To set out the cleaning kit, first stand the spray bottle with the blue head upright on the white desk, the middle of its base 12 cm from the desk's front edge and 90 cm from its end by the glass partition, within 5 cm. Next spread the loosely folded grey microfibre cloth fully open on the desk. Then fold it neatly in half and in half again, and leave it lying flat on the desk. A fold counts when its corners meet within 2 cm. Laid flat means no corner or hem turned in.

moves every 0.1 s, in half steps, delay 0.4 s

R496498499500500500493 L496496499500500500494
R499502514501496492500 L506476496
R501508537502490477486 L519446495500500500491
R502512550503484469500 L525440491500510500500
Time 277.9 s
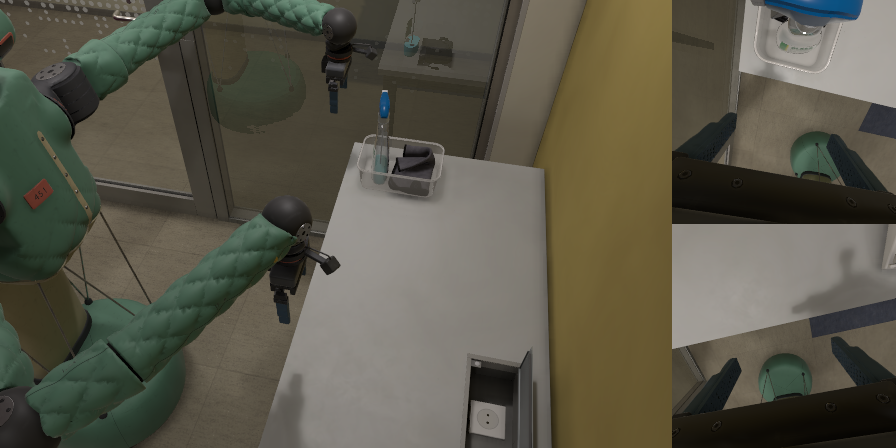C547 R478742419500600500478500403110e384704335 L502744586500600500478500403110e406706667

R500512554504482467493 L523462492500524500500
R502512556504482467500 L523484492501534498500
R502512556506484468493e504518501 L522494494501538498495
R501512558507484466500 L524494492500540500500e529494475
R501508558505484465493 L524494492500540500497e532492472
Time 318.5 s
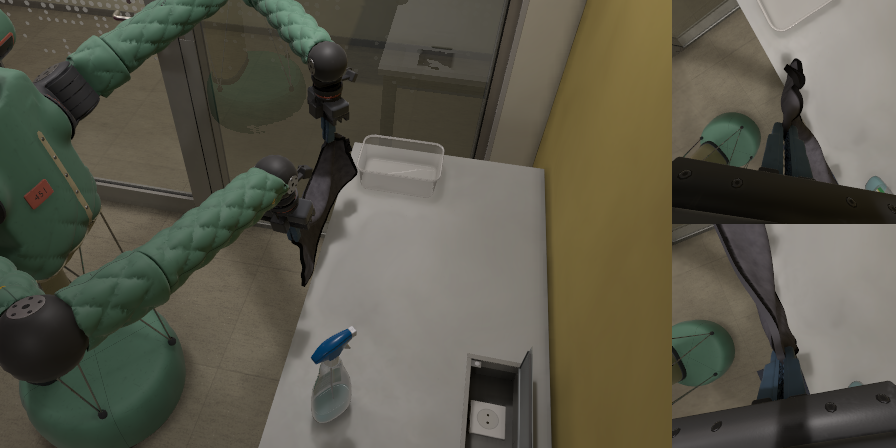C547 R477750464512598516594494467002e396675355 L495737535500600500557500418004e426680642

R491496484491494507500 L491518512500476500500
L495504502
hold
R497496497
R496496499
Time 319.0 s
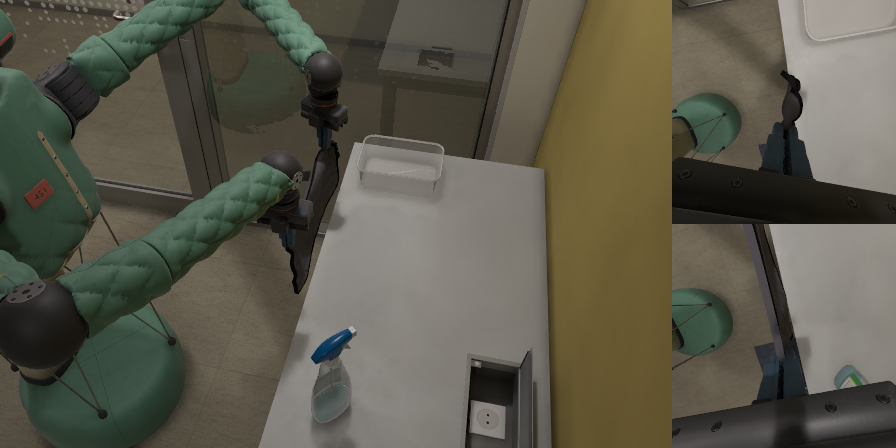C547 R473749459502600503597499476002e397671357 L493747541500600500582500443004e423683647

hold
R496506500 L496506500501496498500
R490542498 L490542503503482499500
R486580499e520542504 L486580503502470501500e516524493
R492600499500500500500e526550506 L491596501502462501500e519528490
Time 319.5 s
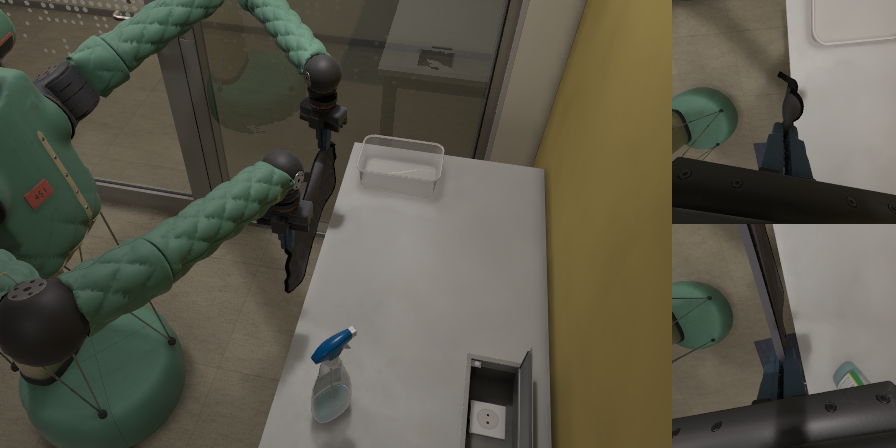C547 R473749457500600500597500478002e397671358 L492749541500600499586500449004e423684648

R503598497499500497500e531552510 L503590499501464498500e521528485
R530586490e535556516 L529580492501474498500e536526469
R558568484e538554523 L556566488501486498500e547524452
R579554479e540552531 L578552481e556522440
R589546477e540550535 L588546479e559524433
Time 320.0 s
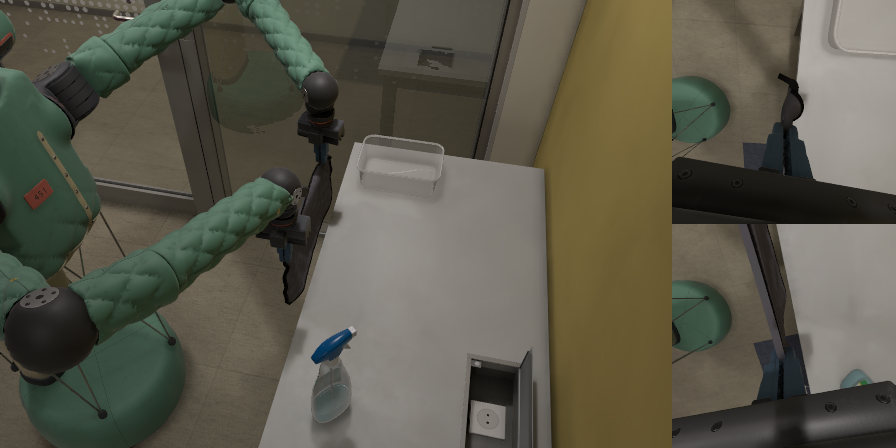C547 R471760457500600500597500478002e399676358 L490761542500600500592500462004e424687648

R591542476497500490500e536542534 L593540476499500491500e550524438
R587544476496500483500e533540532 L590542479498500484500e546530443
R586544478495500479500e533540532 L590544479495500479500e540532447
R585544480495500479500e532542534 L590544479495500479500e538532448
R583542479495500479500e529542535 L587544480495500479500e541536445
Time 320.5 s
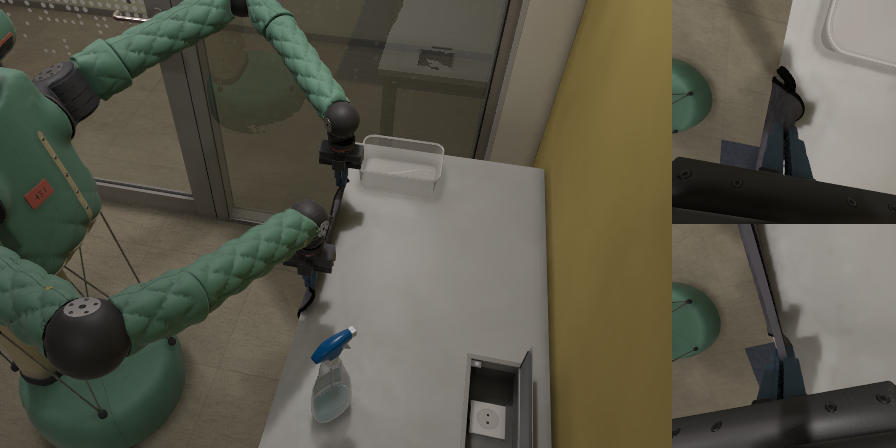C547 R487781454500600500597500478002e407688363 L506781538500600501597500478004e434693638

R582542478495500481500e531546536 L585542480497500480500e536538446
R573534479e529546535 L576534482e536536441
R562528484e528546537 L564528484498500493500e534534440
R560524485e529550541 L562524485
R553520486e525544540 L554520487
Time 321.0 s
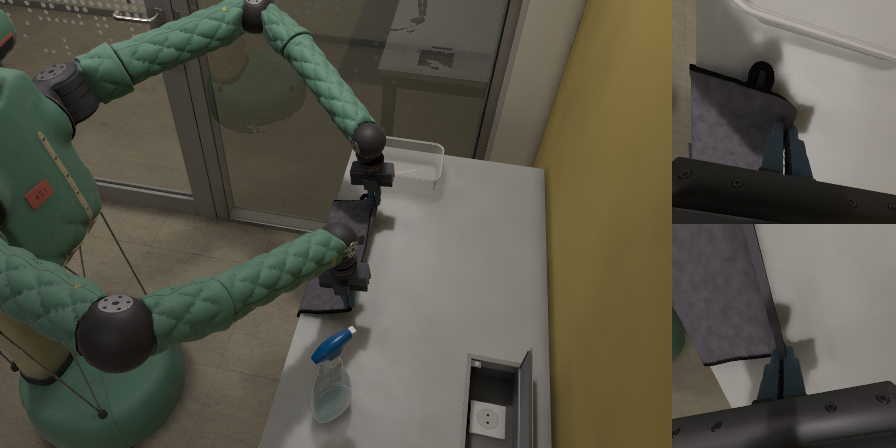C547 R510794449515599496596484478002e414696369 L530794533515599497596485478004e442699627

R532510491 L533508492
hold
R497494497
hold
R499498497501500498500
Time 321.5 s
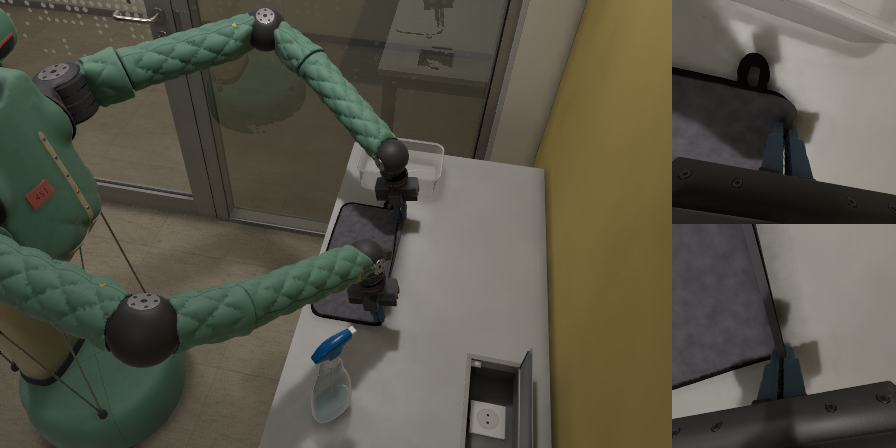C547 R526802445519598495596480478002e419704377 L546803530520598496596480479004e449705615

hold
R499498497501500498525 L500498500502500501524
L498496499
hold
hold
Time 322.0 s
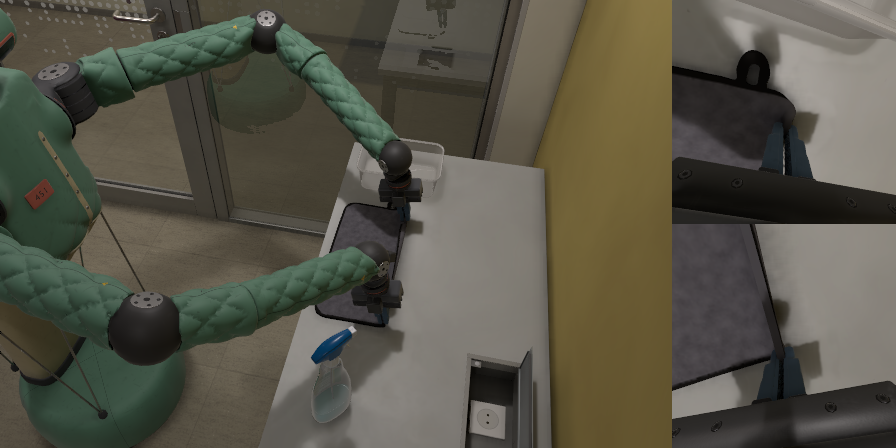C547 R529803444520598495595479478002e420705377 L549803529521598496595479478004e450706614

R497488501500500500508 L498488499500500500508
R498460499501500503500 L499458497
R494432500502498505504 L492430499500502504504
R468422505502498507500e496474499 L466422504502502507500e494476504
R439432513503500510500e489470489 L437430512502500511500e489474517
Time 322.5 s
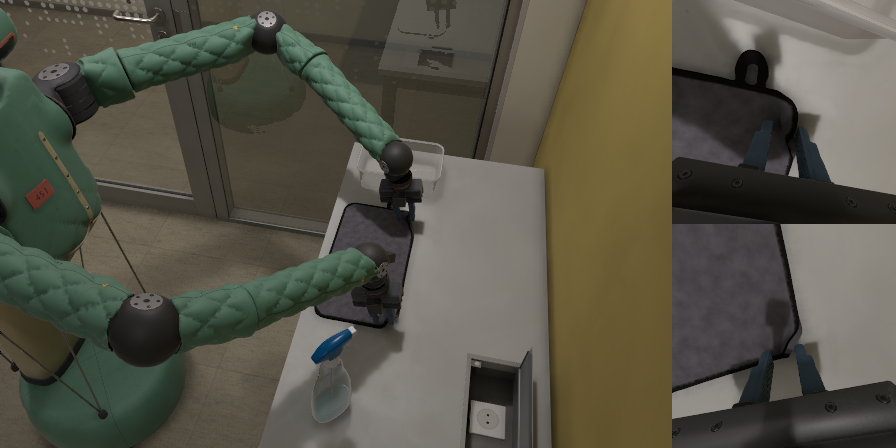C547 R529803444521598495595479478027e419705377 L549803529520598496595480478028e450706614

R414450518502500511500e484478481 L411448519504500512500e485478528
R400470521503500514500e483488476 L399466523504500512500e479488537
R395478521503500514500e482490476 L392476522503500514500e475492542
R394478523503500514500e482492476 L392478522503500514500e476494540
R393478520503500514500e483492476 L392476522503500514500e475496535
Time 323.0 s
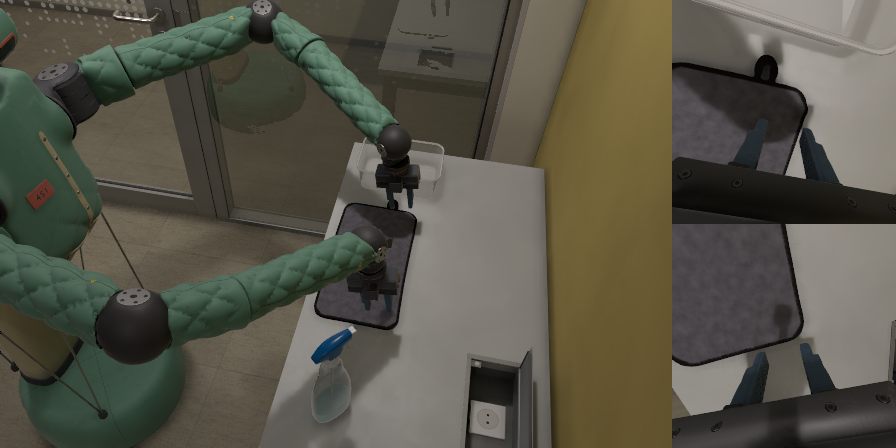C547 R523789446516599497596484478039e416696374 L543789530515599497596484478040e447699619

R400480519503500514500e484494481 L400476521503500514500e478496534
R437488512 L435484511
R477494504
L496500499501500503500
hold
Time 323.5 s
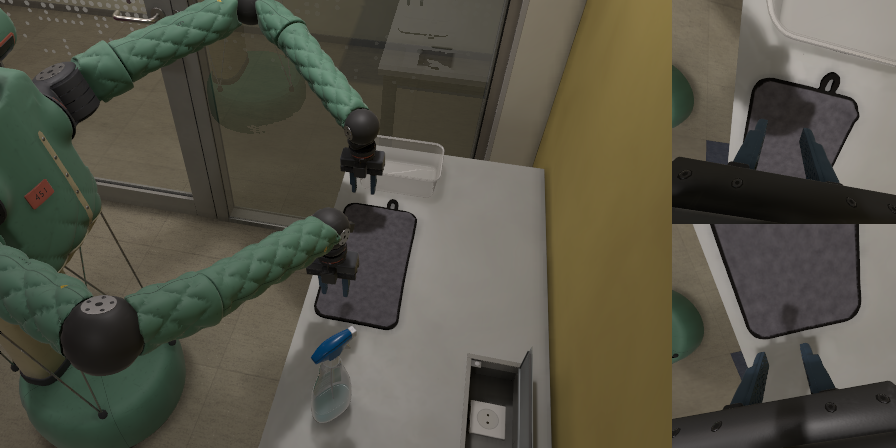C547 R496782451505600499597495478039e409689364 L516782536505600499597495477040e437694633

hold
hold
L497494501
R496496499
hold
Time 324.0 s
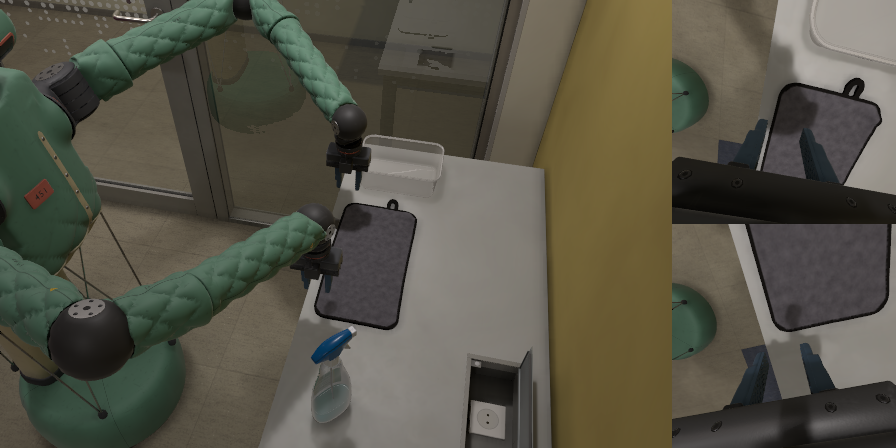C547 R489781453501600500598499478039e407688362 L508781538500600500597500477040e435693637

R498496499
R498496499
hold
R498522510 L497522503
R501560524502500501500e534546533 L494562509500498500500
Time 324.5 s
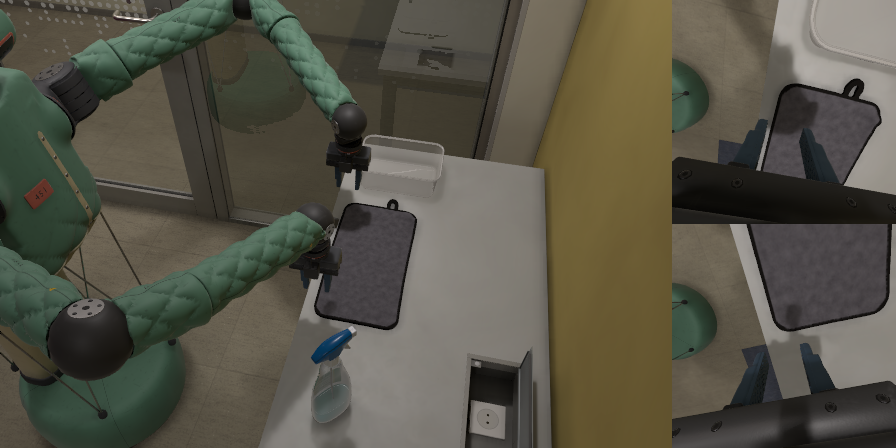C547 R488781453501600500598499478039e407688362 L508781538500600500597500477040e435693637

R503586531501500503500e540558539 L495590513
R504588529e537556538 L496588511
R502574518 L496572505
R497564507 L494560500e518532481
R496542499 L496540499e515522482
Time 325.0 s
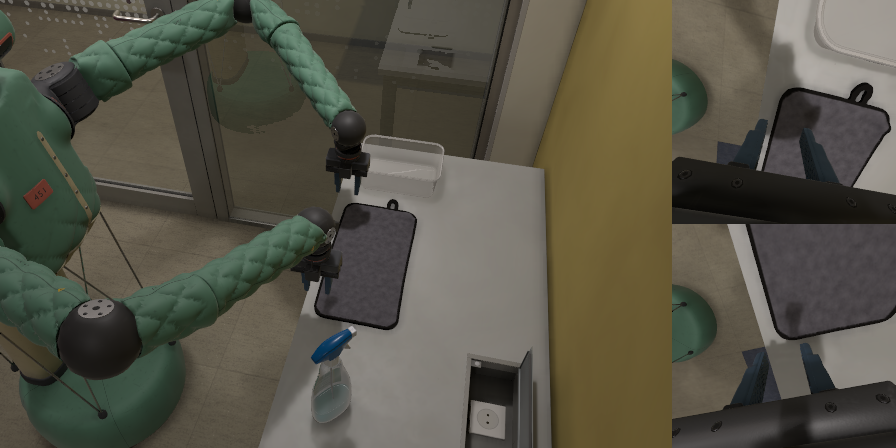C547 R489789456500600501598500478039e409691364 L508789539500600500598500478040e435696637

R499516497 Le512514485
R498500499
L498496499
hold
hold
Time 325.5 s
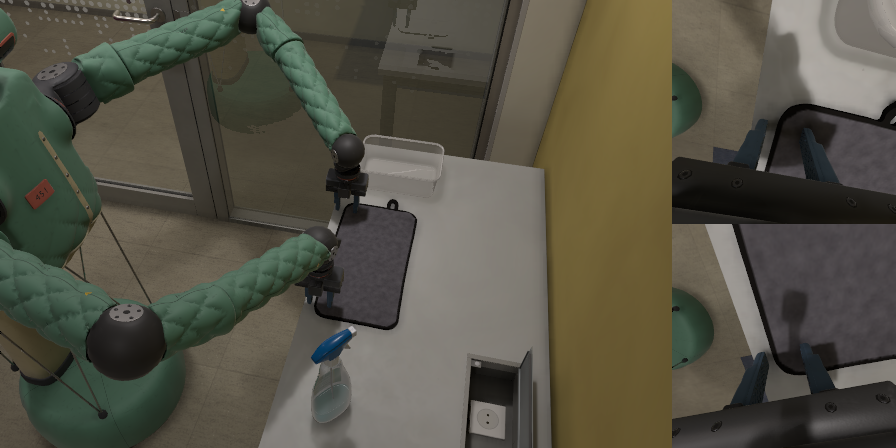C547 R490806460500600500598500478039e414701369 L508806541500600500598500478040e437703636

hold
R501498498 L499498497
hold
hold
R496498499 L498496499
R496500499 L498498499
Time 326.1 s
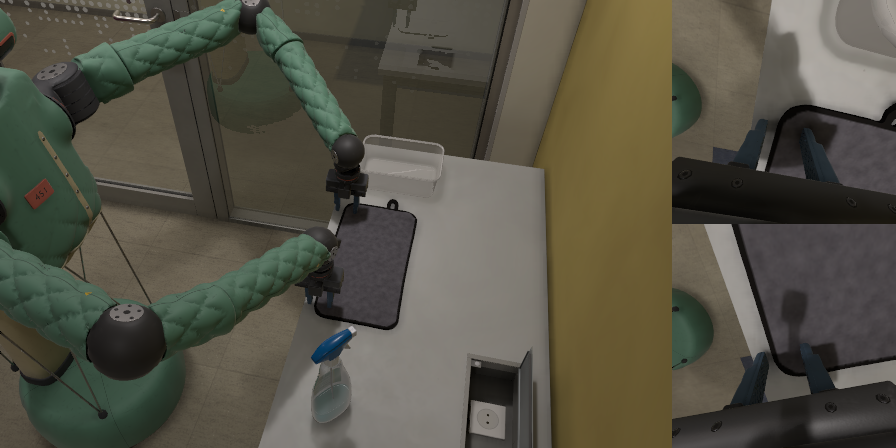C547 R490806460500600500598500478039e414702369 L508807541500600500598500478040e437703635

R498502499 L498500499
R498504499 L498502499
R498504499500500500490 L498502499500500500490
R501502498 L501502498
R505500498500500500482 L505500498500500500480
